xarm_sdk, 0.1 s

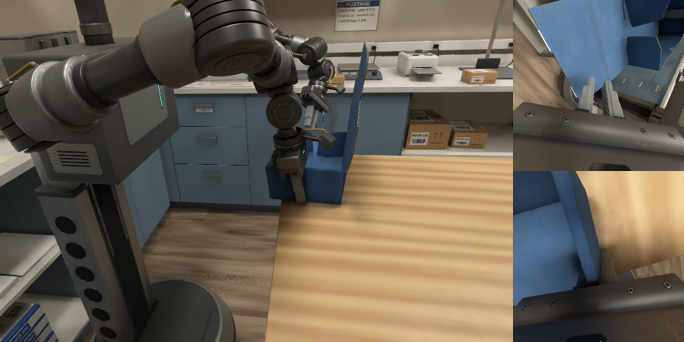R 517 -76 18, 20 -2 -98, -10 -100 0, 9. L 528 325 46, -16 -70 -70, -55 -53 65, 15. Base. Camera 533 -710 413, -16 87 -46, 99 16 -4
right.set_servo_cartesian([517.1, -76.0, 18.1, -179.8, -11.4, -5.7])
right.set_gripper_position(71)
left.set_servo_cartesian([527.8, 324.7, 45.9, 137.2, -17.3, -30.5])
left.set_gripper_position(113)
base.move(0.0, 0.0, 0.0)

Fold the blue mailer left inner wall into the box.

right.set_servo_cartesian([517.5, -76.3, 15.8, -180.0, -11.9, -5.8])
right.set_gripper_position(54)
left.set_servo_cartesian([536.9, 342.5, 38.1, 132.5, -12.6, -22.3])
left.set_gripper_position(74)
